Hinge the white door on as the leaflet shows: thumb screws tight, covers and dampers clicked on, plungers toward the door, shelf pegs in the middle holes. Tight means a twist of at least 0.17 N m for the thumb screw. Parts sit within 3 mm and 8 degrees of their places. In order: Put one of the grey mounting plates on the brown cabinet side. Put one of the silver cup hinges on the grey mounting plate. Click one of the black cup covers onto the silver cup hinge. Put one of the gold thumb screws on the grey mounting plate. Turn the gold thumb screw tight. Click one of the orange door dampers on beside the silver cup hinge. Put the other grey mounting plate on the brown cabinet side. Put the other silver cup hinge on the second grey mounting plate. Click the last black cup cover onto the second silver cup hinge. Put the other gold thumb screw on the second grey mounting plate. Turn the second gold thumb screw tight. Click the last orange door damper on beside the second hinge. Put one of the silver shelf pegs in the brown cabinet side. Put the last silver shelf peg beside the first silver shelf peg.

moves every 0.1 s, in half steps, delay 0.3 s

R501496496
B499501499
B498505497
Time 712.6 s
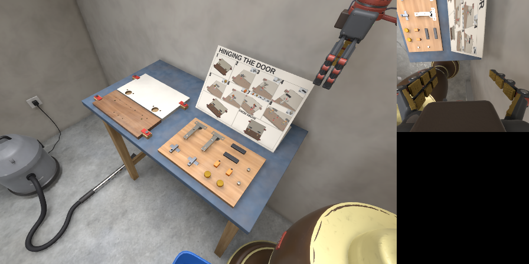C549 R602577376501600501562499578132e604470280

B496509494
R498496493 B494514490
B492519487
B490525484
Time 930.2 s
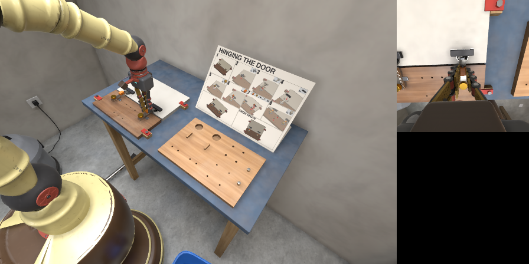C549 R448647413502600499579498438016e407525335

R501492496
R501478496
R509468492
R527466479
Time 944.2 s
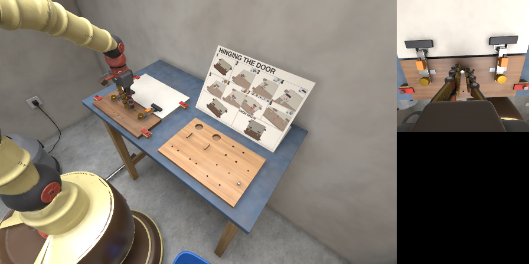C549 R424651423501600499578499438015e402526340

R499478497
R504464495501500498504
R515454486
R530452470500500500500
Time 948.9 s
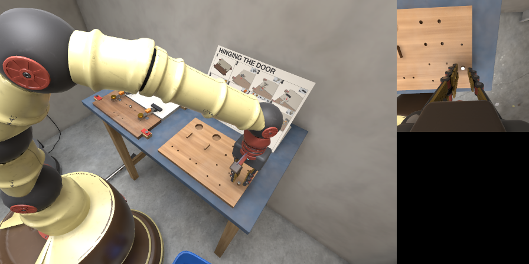C549 R541646326502600499578498438026e447534314

R497508501
R497502501
R498498499
R498496499500500500474
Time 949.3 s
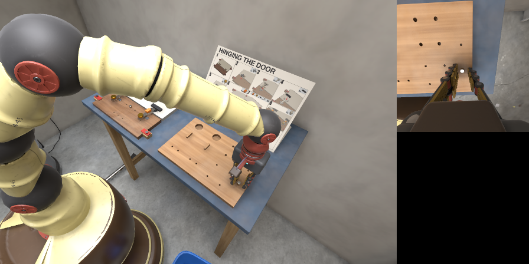C549 R542651326501600499578499438026e449535314

hold
hold
hold
hold
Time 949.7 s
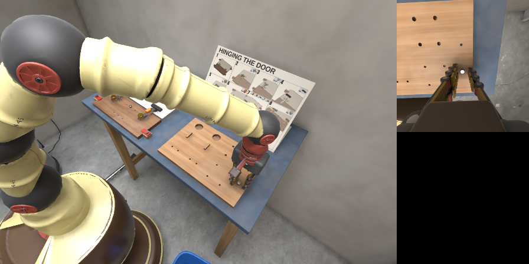C549 R542651326501600499578499438026e450535315

hold
hold
hold
hold
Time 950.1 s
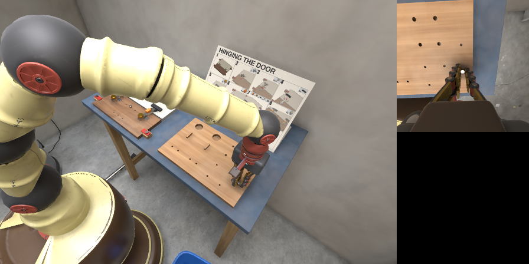C549 R542651326501600499578499438010e450535315

hold
hold
R496492499
R496486499
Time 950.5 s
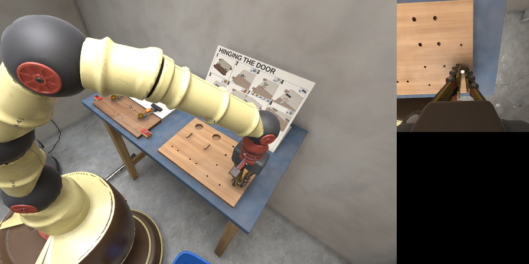C549 R542651326501600499578499438009e450535315

R498476499
R498472499
R498474499
R498480499
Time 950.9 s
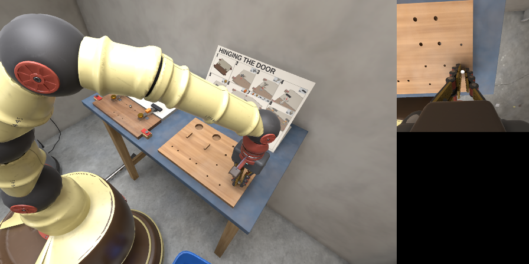C549 R541650326501600499578498438008e449535314

R498486499
hold
hold
hold
